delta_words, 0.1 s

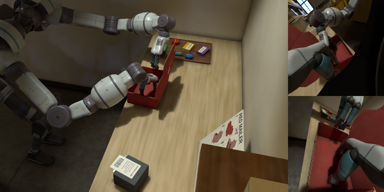R 51 1157 1302, 2 100 1, 71 -2 71, 100, tips 21 -2 153, 30 118 155, 6 117 155. L 94 1073 1472, 1 100 0, 31 0 95, 23, tips 22 -37 152, 30 -80 154, 6 -82 154. Base. Camera 1979, 1 67 74, 100 -2 0

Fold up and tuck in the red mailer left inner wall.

R down 20 near 1 tipleft 1 open 2t502501500i500500500m499505501 L right 4 down 15 away 3 tipaway 0 open 16t500509501i500491501m500492501 B500500500
